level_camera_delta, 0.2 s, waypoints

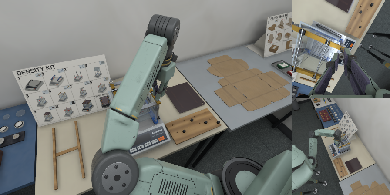R 50 434 395, 0 100 0, 74 0 -67, 12. Base. Camera 1542, 1 76 65, 100 -1 0

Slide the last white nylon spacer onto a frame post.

R503503503500500500488 B500500500
